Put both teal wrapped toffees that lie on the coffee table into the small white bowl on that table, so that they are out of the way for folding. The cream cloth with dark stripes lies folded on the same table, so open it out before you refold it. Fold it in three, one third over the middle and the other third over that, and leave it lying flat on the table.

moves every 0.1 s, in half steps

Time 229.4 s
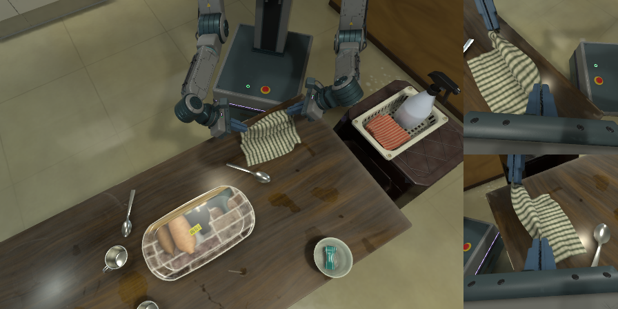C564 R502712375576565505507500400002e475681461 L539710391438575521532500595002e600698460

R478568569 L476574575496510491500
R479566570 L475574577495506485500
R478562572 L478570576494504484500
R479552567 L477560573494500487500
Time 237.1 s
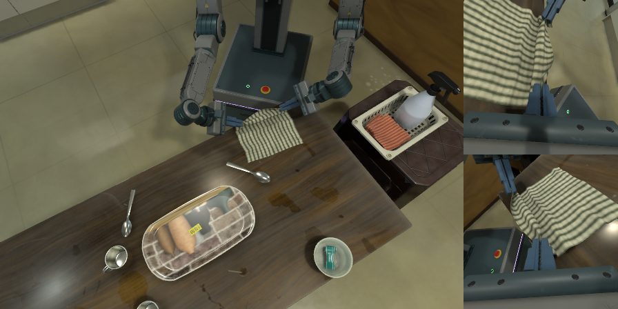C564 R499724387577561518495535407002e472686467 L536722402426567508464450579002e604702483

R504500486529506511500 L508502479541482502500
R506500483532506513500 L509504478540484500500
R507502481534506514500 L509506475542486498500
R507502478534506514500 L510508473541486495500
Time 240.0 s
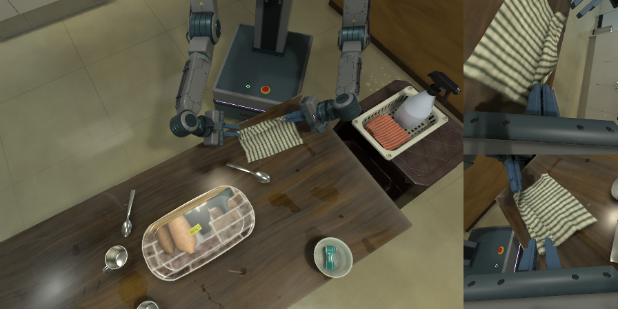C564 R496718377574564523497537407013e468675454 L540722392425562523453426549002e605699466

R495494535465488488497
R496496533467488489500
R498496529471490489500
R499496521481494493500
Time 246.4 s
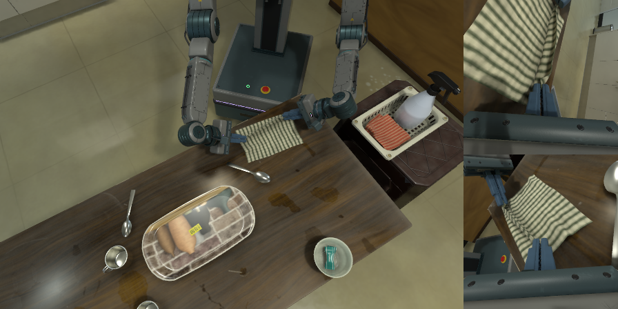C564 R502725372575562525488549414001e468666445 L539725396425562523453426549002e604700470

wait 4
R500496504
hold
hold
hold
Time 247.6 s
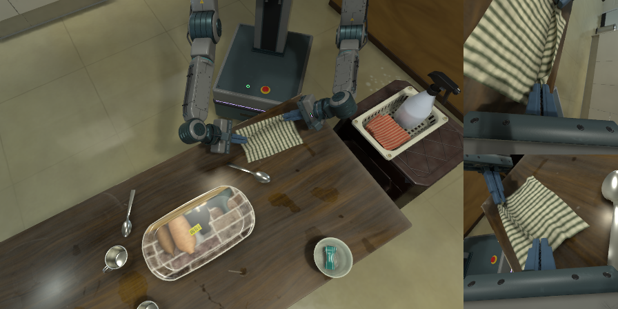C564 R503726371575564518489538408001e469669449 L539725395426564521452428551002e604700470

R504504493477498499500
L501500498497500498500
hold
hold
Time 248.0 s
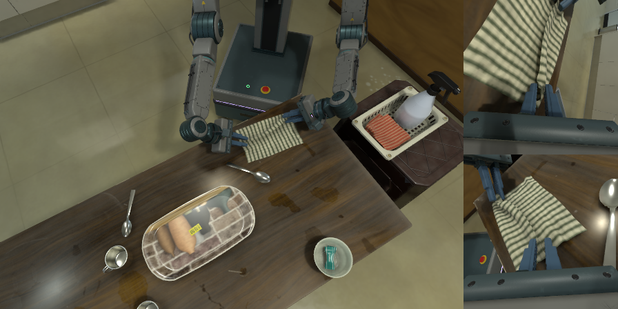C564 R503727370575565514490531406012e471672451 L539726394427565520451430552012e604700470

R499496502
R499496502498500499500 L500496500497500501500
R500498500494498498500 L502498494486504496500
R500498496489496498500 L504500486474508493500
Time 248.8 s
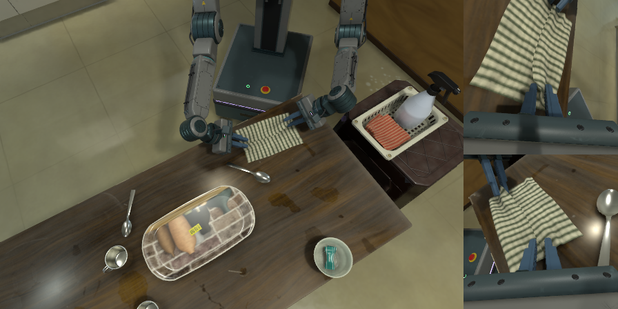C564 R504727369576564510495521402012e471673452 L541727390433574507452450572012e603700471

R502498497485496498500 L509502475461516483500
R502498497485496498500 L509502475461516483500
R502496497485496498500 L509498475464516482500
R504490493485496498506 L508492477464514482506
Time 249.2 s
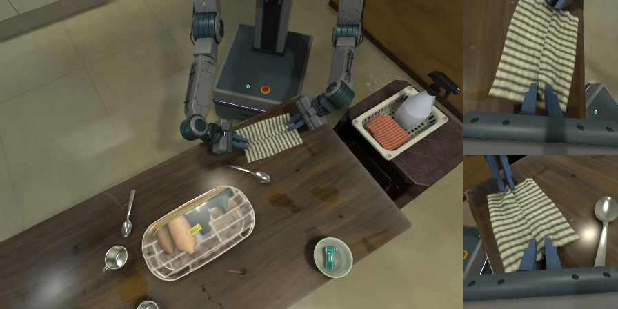C564 R504727368577564506497512401012e471674453 L543727385441581496455472585012e601701472

R506476490485500498500 L509478475466516479500
R512462481485504498511 L511466471469516478511
R518456469487508499500 L516460460474516477500
R526460455488512500500 L522462450480514480513
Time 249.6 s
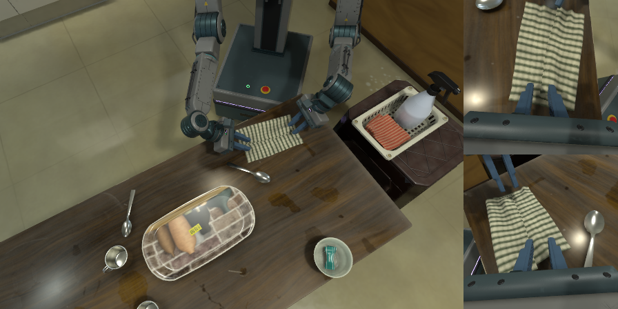C564 R506722364577563499495504400023e473675454 L545722379451586486461493592026e598701471

R531470447492514502503 L527472446486510484500
R529480447493512503500 L527480451490508489500
R520486465 L519488467
R511492483497504501500
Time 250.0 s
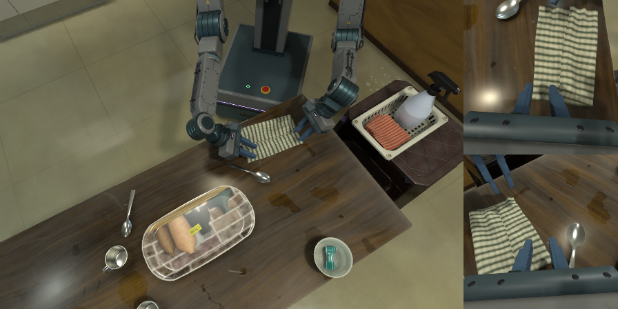C564 R511719356576564492489501401026e475671450 L549719372456588484465500594026e598699463

R502494497
hold
hold
hold
L480506520502500497511
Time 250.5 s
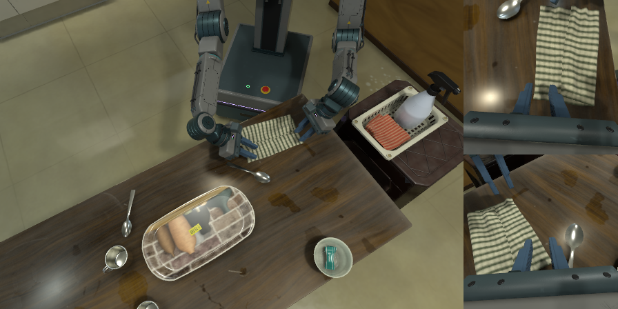C564 R511719356576564491488500401026e475671450 L549719371456588484465500594026e599699463

L459516538504500493523
L444524555505500492500
L440528557506498490526
L454528547
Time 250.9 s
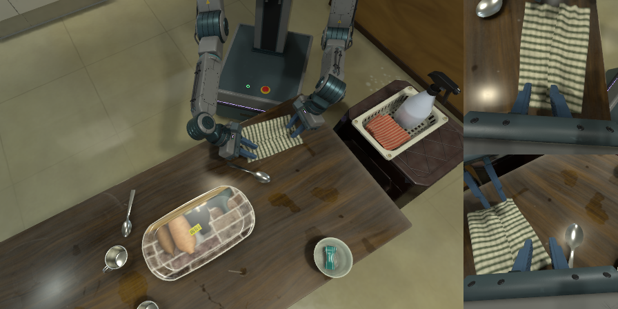C564 R511719356576564491488500401026e475671450 L543722377459590486465499594030e588701469

L468528532
L485530516502500497500
L495530508501500498500
L498520503
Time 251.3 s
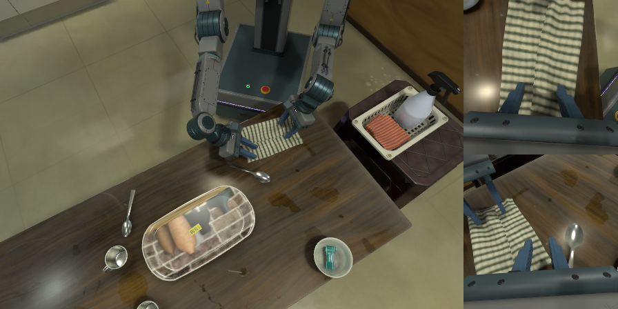C564 R511719356576564491489500401026e475671450 L537728382462591487465498593052e582702473

hold
hold
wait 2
L499500502500500500506
hold
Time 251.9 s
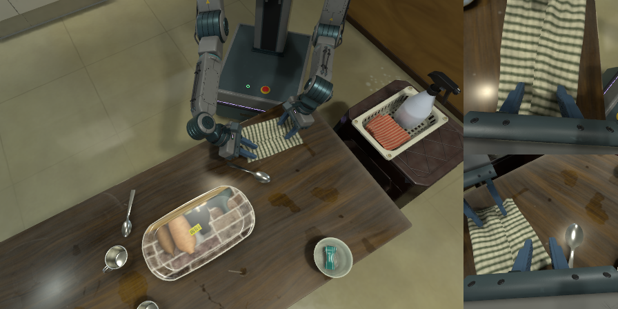C564 R511718356576564491488500401026e475671450 L537730383462591487465498593052e582702474

L498500503500500500511
L498500506
L497500508500500500505
L497500508
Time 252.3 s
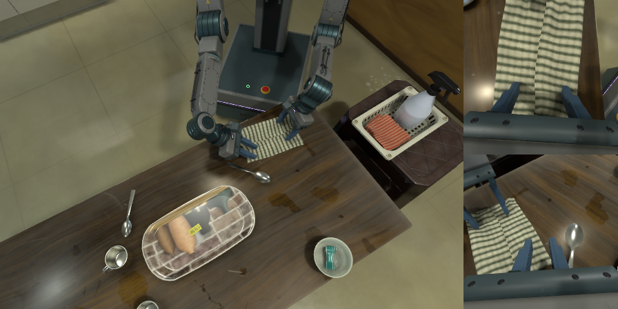C564 R511719356576564491489500401026e475671450 L537730383462591487465499594068e582703474

L497500508500500500506
L497502508
L496502510
L496502510
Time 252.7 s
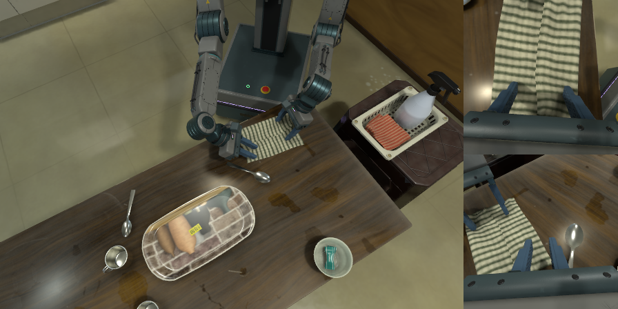C564 R511718356576564491489500401026e475671450 L537730384462591486465499593074e581703476

L496502510
hold
hold
hold
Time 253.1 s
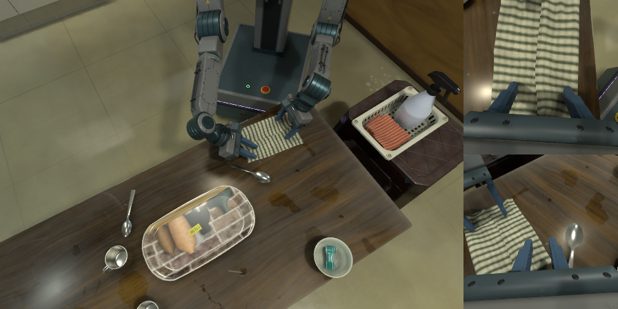C564 R511718356576564491489500401026e475671450 L536730385462591486465499593074e581703476

R499512502502500504505 L503478499500500500497
R498524499506502509508 L510458492502500501490
R498532499507502511500 L530456467500500504490
R497530501505502510500 L550472444501500510460
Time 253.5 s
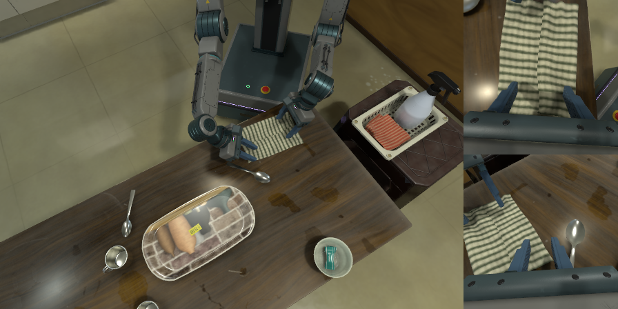C564 R511722355574567493488502401034e475669449 L538725383461591487464499593069e583702473

R499526502 L562492433500500512463
R499522502 L558502435500500512466
R499520502 L543512454
R498518503 L526520474
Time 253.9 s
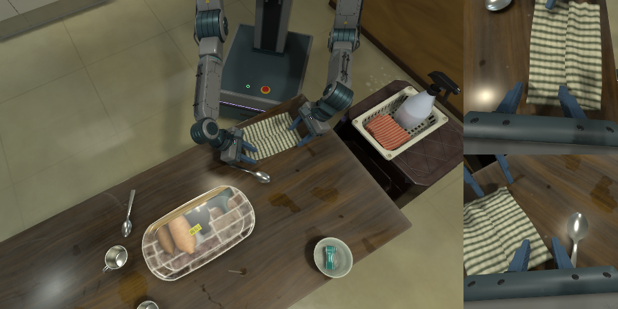C564 R511727355572569493487503401034e475668448 L547725373455589487465496594048e596699464

R499518502 L511528490
R499516502 L504530498
R499510502 L500522500500500500500
hold
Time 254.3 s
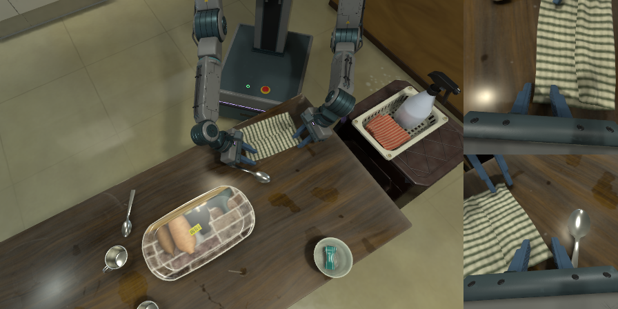C564 R511729355572569493487503401034e474666446 L549730371455588487465496594030e598699464

hold
R499506502502500501500
hold
L499506502
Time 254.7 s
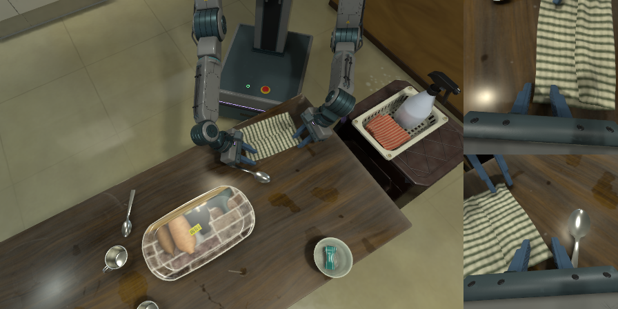C564 R511729355572569493488503401034e474666446 L549730371455588486465496594030e598699464

hold
R501506503501500503494 L499506502500500500495
L499504502
R500506504501500503488 L501504503501500498490
R500506507 L500502504
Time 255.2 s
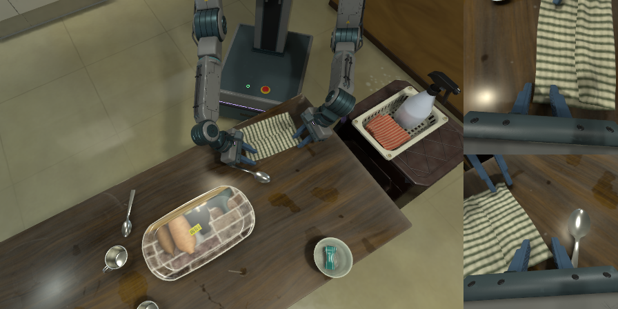C564 R511729355572569493488503401034e474666446 L549730371455588486465497594029e598699464

R501506510500500500482 L497502508501500498486
R500506512 L497502508
R501506513500500500492 L496504510500500500492
R501506513502500501492 L496502510500500500492
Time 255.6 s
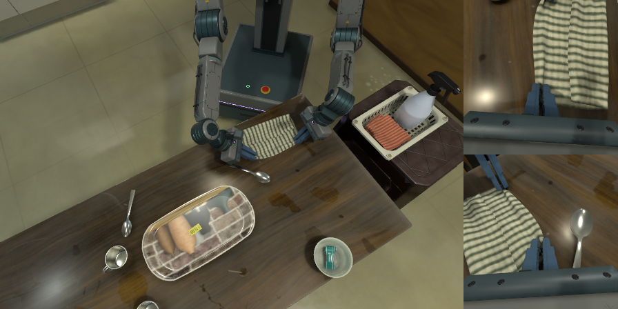C564 R511729357572569493488503401006e475668448 L549730372455588486465497594005e598699465

R502506511502500501495 L497502508500500500495
hold
hold
hold
hold
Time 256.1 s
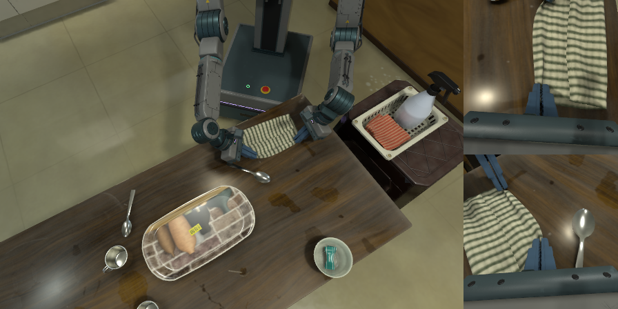C564 R511729357572569493487503401002e475669449 L548730373455588486465497594003e598700465

R498490511494488498500 L497486508494502501500
R497474517485476493500 L495470511486502500500
R494460525479468492500 L493456519474508500500
R492452531476464489500 L490452527466512497500
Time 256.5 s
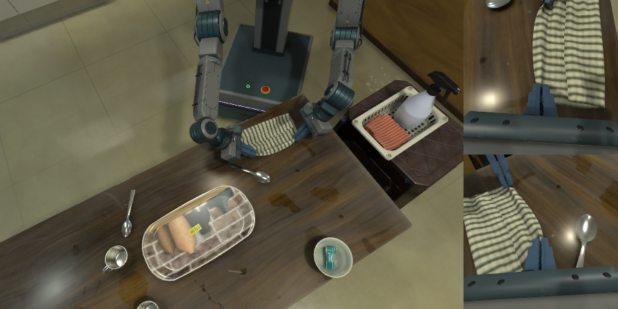C564 R510726359574567497498497400002e475670450 L548726374454587481466503594003e598701469

R491456537476466489500 L489460533463516495500
R488464537473466490500 L488468535461516494500
R486474536471470489500 L488476535460516492500
R486482536467472489500 L489482533460514492500
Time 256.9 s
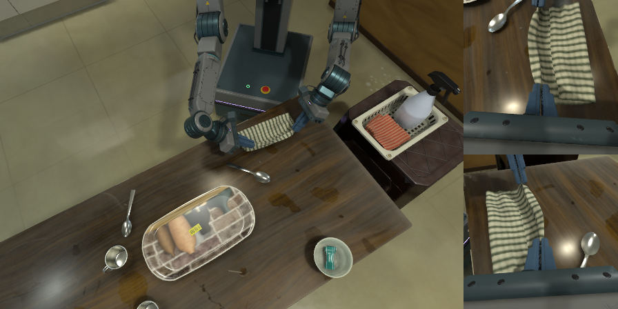C564 R509720365578563502517482403002e474675454 L546721379455583466475525594003e598703480

R486488536467474489500 L487488532461514490500
R486494536466474490500 L489494533461514487500
R488500535463478491500 L488500535462516485500
R488506535461482494500 L488506535461516483500
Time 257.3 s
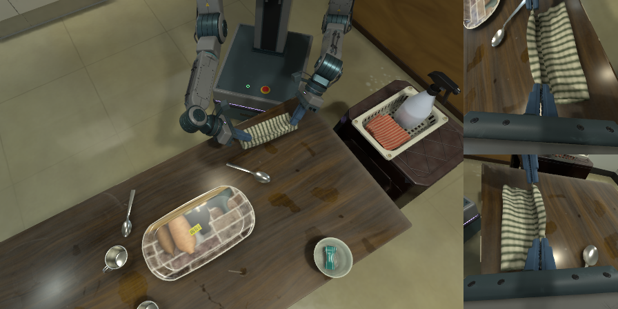C564 R506719370581558501529462412002e474680459 L544720385457576452486547587003e594704494

R489514536460488496500 L488512535461516483500
R488518535460490496500 L488518535464514482500
R489526533460494496500 L490526531467512484500
R489530529464498496500 L489528529472510485500
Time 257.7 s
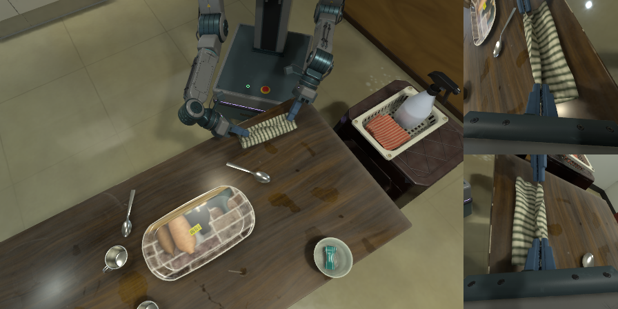C564 R504722376583555493533442426002e474687469 L542722390459569440499565576002e588703508

R494524520475500498500 L493522519481506488500
hold
R500502504 L500502504
hold
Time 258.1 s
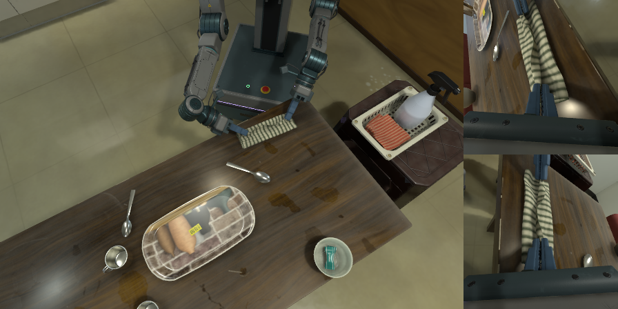C564 R504725379583554488533434432002e474690474 L541725393461566436504571571002e585702515

hold
hold
R498498503509502501500 L498498506508498505500
R498498506517502503510 L496498510517498511510
R498498506515502502500 L496498510517498511500
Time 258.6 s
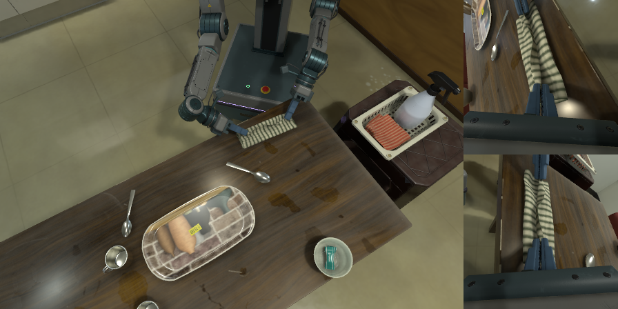C564 R503725379583555489532437429002e474690474 L541726393460568438502568574002e585702514

hold
hold
hold
hold
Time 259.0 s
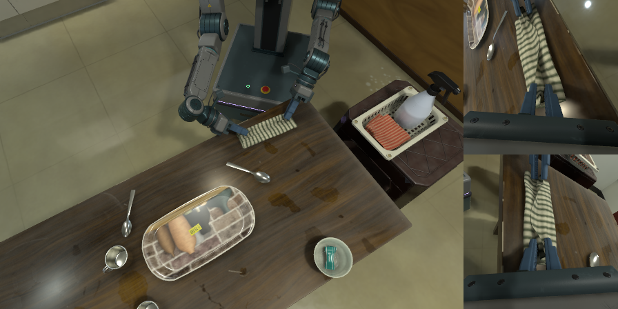C564 R503726379583556491532440427012e474690473 L541726394458570441500564577012e586702513

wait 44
R499498502503500499500 L499496502503498499500
R498498503514502504500 L500496504514496504500
R497498505526504507500 L498496506527492510500
R498498506535506508500 L497498508536490514500
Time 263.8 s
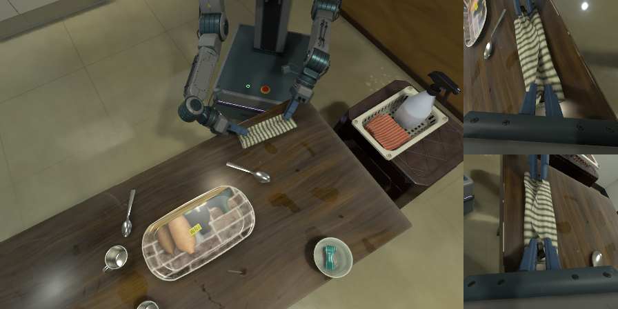C564 R503726380582557494533445423012e474689472 L540725395458572445497559581012e586703510

R499498509540506508500 L497498508543488515500
R499498509540508508500 L496500510543488515500
R497498508540508508500 L496498510543488515500
R496500510540508508500 L495500511544486513500
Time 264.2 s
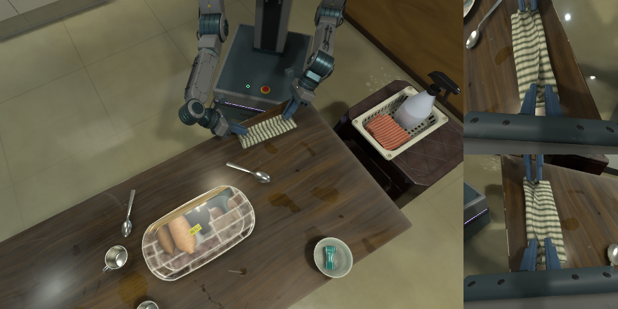C564 R503726381579562504531466411012e474686468 L540726396455580461486537592012e589704502

R495500508540510508500 L495500511544486513500
R495500511540510508500 L494500513545486512500
R494500513540512508500 L495500516545488512500
R494498517540512508500 L493498522543486511500
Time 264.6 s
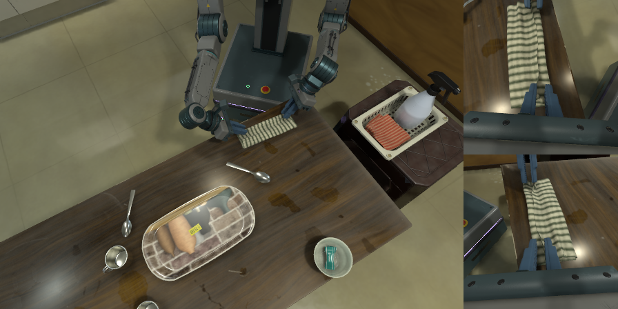C564 R502726382576563514527489404012e474684464 L539726398451584478476511597012e591704493

R489494521535512508510 L493494526540484508510
R481474514521510504500 L502474527524486503500
R473450502507506497518 L515450521507490497518
R469436492495504492500 L525434516494492494500
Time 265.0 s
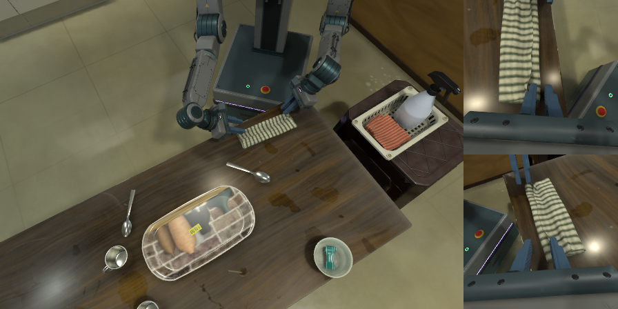C564 R499723384575563519521505402030e472683464 L539723402450586488468494595014e592704490

R473438487491502492500 L527436510491494492500
R482456491494502494500 L519454507
hold
hold
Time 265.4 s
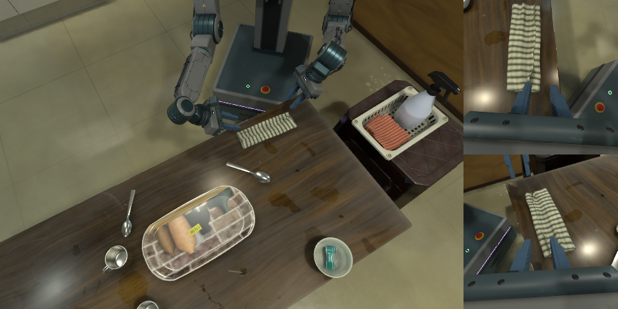C564 R496715383578561516519501402030e469683463 L543715403453587484466499594030e595704490

hold
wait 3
R515512488499498502493 L498514480501500498492
R532528475500496504485 L496530457502498497484
R547540463498496506500 L495544440503498495500
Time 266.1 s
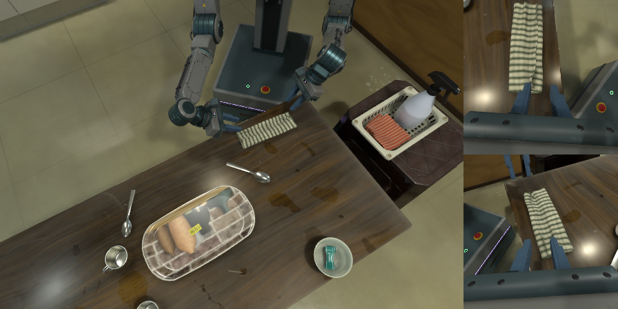C564 R498717381577561516520500402030e470681461 L543717400454587484466499594027e594704488

R550546463499496509483 L495548437504498493486
R541542469 L496544450
R526538481498498506500 L499540468
R513534491 L500536486
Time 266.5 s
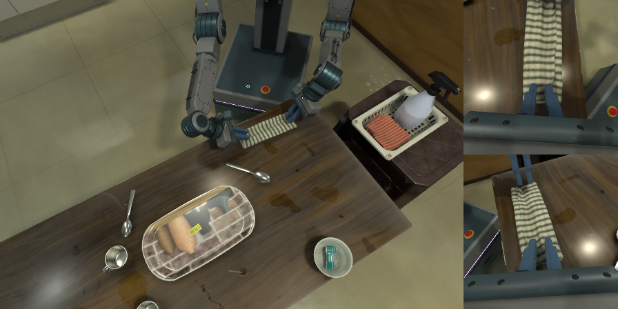C564 R505725375575564518522501403013e473676455 L542725391457589486465498594013e591703481

R504530498499500502507 L500532496500500500507
R500522500 L500520500
R499510502 L499510502
hold
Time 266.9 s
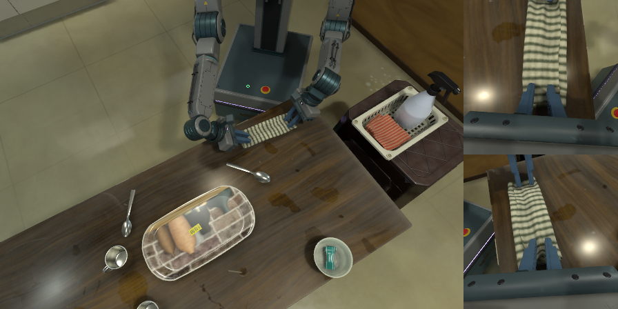C564 R506728375574564518523501403019e473674453 L542729391456589486465498594020e591703482

hold
hold
R499504502500500500507 L499502502501500498506
R500504504 L500502504
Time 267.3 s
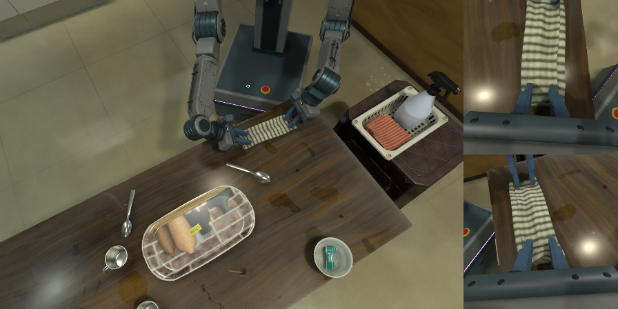C564 R506728375575564518523500403025e473674453 L542729391457589486465498594026e591704482

R497504508502500501506 L498502506501500498506
R496504510 L496502510
R495504511 L496502510500500500500
R495504511 L496502510
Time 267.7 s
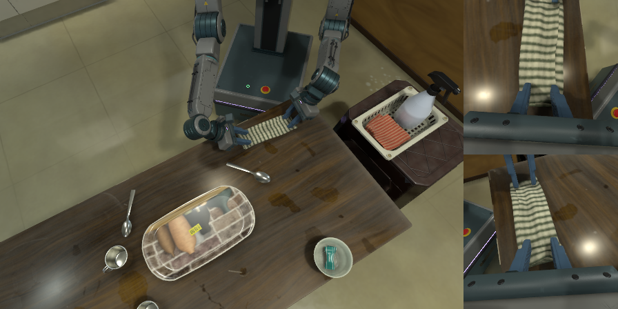C564 R505728376575564518523501403031e473675454 L541729392457589485465498594032e590704483

R496504514 L498502511
hold
L498502506
hold
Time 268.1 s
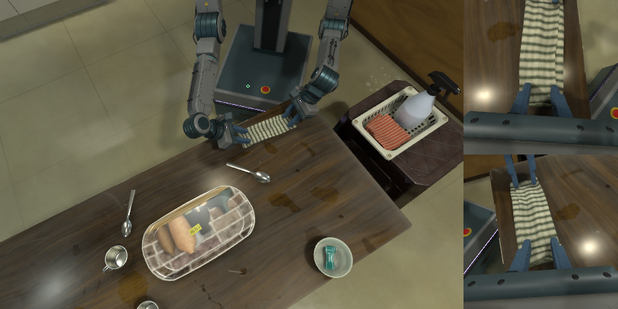C564 R505728377575564518523501403031e473676455 L541729393457589485465499594032e590704484

hold
R498478503 L501474503
R495450504500500500505 L501446506501500498505
R481422504500502496500 L512418515499498502500
R462408504501504487510 L521406530497498505511
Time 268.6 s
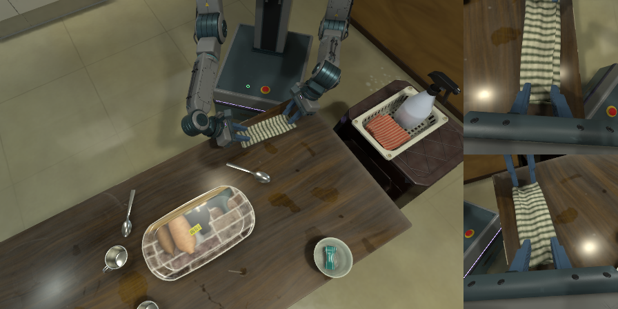C564 R504722377575564517522501402031e473678457 L541722393457589485465498593035e590704483

R443406504503504481500 L536404544495496508500
R434408503503506476503 L539406551494498510500
R437420503504506479500 L537418547495498508500
R447436505503504483500 L529434540497498508500
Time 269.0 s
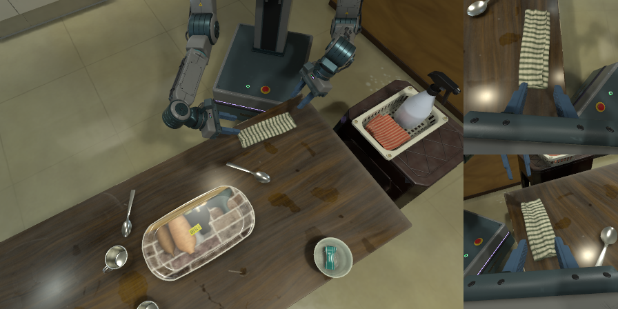C564 R494708377582555516519500402044e466678458 L548707401453586481463500593043e604702485

R467460503502502489500 L517458525
L508480514500500504503
L501492506499500502500
R499496502
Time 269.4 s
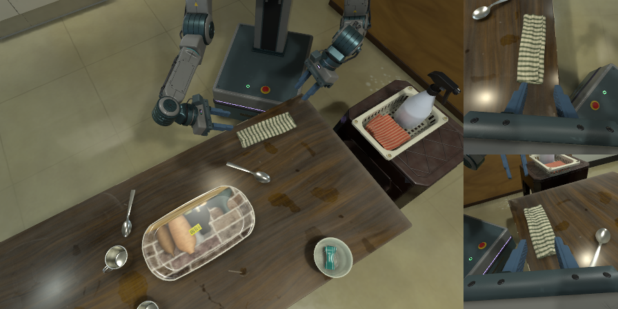C564 R490703377585551516518500402044e462678457 L550702404451585480462500593046e610701485

hold
hold
hold
hold
